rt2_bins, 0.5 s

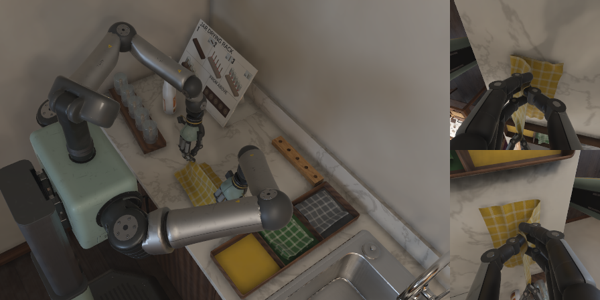R 453 -130 1012, -19 22 -96, -98 7 21, 0, tips 0 -8 145, 23 -1 145, 0 9 149, -23 0 145. L 472 115 1012, -20 -19 -96, 98 -7 -19, 0, tips 0 3 145, 23 4 145, 0 -12 150, -23 1 145. Base. Camera -124 -770 2320, 42 49 -76, 81 -58 8

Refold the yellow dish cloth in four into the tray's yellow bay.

0 153 126 105 130 149 126 255 128 128 128 128 128 128 128 128 128 128 128 128 157 125 105 130 153 126 255 128 128 128 128 128 128 128 128 128 128 128 128 128 128 128
